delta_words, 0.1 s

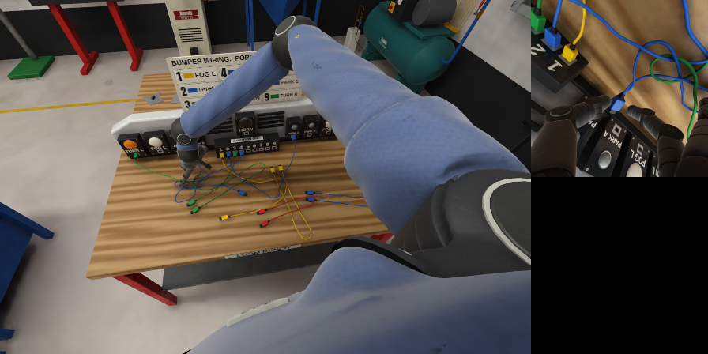R -319 827 722, -18 81 56, -60 37 -72, 79, tips 0 -26 177, 15 126 155, -15 24 178. Base. Head -30 53. Camera 1751, 0 80 60, 100 0 0

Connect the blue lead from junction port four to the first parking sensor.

R down 6 away 3 tipaway 0 close 1t500500500m500500500 B500500500
